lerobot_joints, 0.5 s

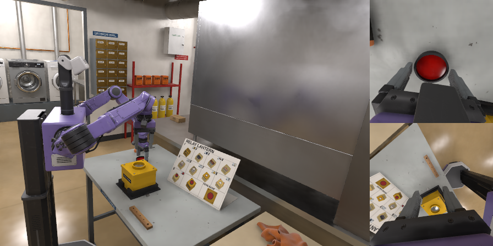R joints 155 66 53 113 -13 -129 -1, 400 -300 381, 0 0 -100, -100 0 0, 56. L joints 126 25 7 97 -29 -39 52, 502 326 36, 0 1 -100, 41 -91 -1, 94. Torso joints 745. Base. Camera 219 -1345 809, 33 90 -28, 95 -32 8
{"right_j1.pos": 155.2, "right_j2.pos": 65.7, "right_j3.pos": 52.6, "right_j4.pos": 113.1, "right_j5.pos": -12.5, "right_j6.pos": -129.0, "right_j7.pos": -0.8, "right_grip.pos": 60, "left_j1.pos": 125.8, "left_j2.pos": 25.4, "left_j3.pos": 7.2, "left_j4.pos": 96.9, "left_j5.pos": -29.4, "left_j6.pos": -39.5, "left_j7.pos": 51.8, "left_grip.pos": 100, "t1.pos": 744.5, "forward.pos": 0.0, "left.pos": 0.0, "turn_left.pos": 0.0}

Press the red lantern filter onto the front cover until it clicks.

{"right_j1.pos": 155.2, "right_j2.pos": 65.7, "right_j3.pos": 52.6, "right_j4.pos": 113.1, "right_j5.pos": -12.5, "right_j6.pos": -129.0, "right_j7.pos": -0.8, "right_grip.pos": 60, "left_j1.pos": 123.2, "left_j2.pos": 25.0, "left_j3.pos": 7.4, "left_j4.pos": 95.6, "left_j5.pos": -29.9, "left_j6.pos": -37.8, "left_j7.pos": 51.4, "left_grip.pos": 100, "t1.pos": 744.5, "forward.pos": 0.1, "left.pos": 0.0, "turn_left.pos": 0.0}
